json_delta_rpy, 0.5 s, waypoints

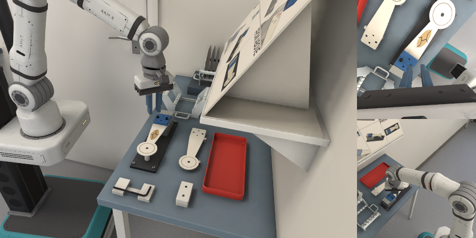R 523 -61 106, -1 0 -100, -83 -56 1, 18. Camera 663 -742 553, -7 82 -57, 99 12 4

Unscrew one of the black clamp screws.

{"arm": {"position": {"x": 9.5, "y": 14.8, "z": -21.9}, "rotation": {"roll": 0.0, "pitch": -0.1, "yaw": -1.1}}}
